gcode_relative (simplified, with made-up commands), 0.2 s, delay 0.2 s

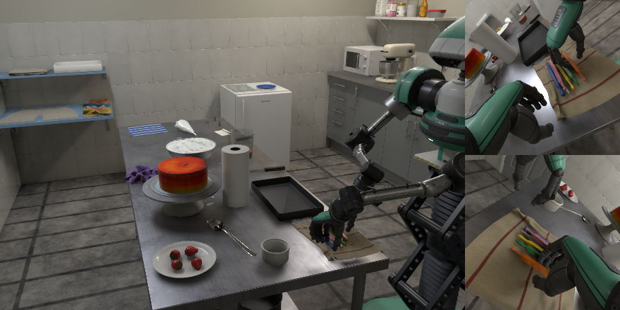R 461 -6 863, 0 0 -100, 100 -4 0, 24, tips 15 27 124, 21 67 125, 4 66 125, -12 67 122, -28 69 109. L 589 110 906, 0 1 -100, 0 100 1, 36, tips 15 -21 124, 21 -72 125, 4 -73 125, -13 -73 122, -28 -75 109. Base. Camera 1228 1047 1594, -31 -89 -34, -94 33 -1

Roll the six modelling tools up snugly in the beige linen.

T1 G91 G1 X-1.7 Y0.7 Z-2.9 A0.0 B0.0 C0.0 S24.6
T2 G91 G1 X0.0 Y0.0 Z0.0 A0.0 B0.0 C0.0 S35.7
